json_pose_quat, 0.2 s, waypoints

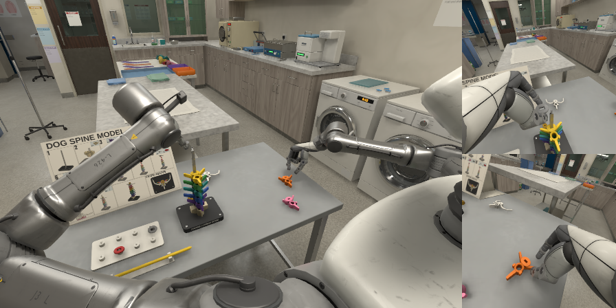R 653 -315 820, -8 34 -94, 98 21 0, 10, tips 15 32 134, 16 70 136, 7 47 80, -11 44 71. L 638 153 1069, 6 -48 -87, -100 -4 -5, 10, tips 15 -31 134, 16 -67 136, 7 -48 75, -11 -44 67. Base. Camera 20 287 1394, 77 -37 -51, -43 -90 0
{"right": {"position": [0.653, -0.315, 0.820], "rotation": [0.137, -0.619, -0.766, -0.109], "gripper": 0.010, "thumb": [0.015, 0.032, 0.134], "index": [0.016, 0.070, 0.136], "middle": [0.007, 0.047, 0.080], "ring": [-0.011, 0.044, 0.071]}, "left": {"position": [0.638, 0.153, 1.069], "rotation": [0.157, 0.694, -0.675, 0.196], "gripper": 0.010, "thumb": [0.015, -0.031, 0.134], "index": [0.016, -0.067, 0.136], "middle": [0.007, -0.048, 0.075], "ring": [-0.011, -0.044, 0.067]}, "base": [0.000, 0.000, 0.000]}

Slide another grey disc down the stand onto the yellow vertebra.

{"right": {"thumb": [0.016, 0.032, 0.134], "middle": [0.007, 0.047, 0.079]}, "left": {"position": [0.638, 0.143, 1.068], "rotation": [0.158, 0.697, -0.670, 0.201], "gripper": 0.000, "thumb": [0.016, -0.037, 0.134], "index": [0.018, -0.063, 0.135], "ring": [-0.011, -0.044, 0.066]}}
